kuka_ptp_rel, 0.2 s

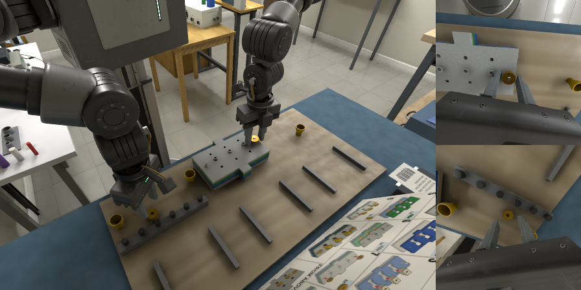R joints 102 31 -122 113 -62 0 -41, 474 -234 68, 0 0 -100, 51 -86 0, 40. L joints 96 14 -112 100 -69 3 158, 500 114 70, 0 0 -100, 30 95 0, 34. Torso joints 782. Camera 799 -312 554, -52 48 -71, 68 73 -1

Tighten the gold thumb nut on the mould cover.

R: PTP_REL {A1 -0.02, A2 -0.02, A3 0.00, A4 -0.05, A5 0.00, A6 0.01, A7 -0.02}
L: PTP_REL {A1 0.32, A2 0.01, A3 -0.67, A4 0.14, A5 0.69, A6 0.18, A7 -6.83}
L: GRIP(0.0)
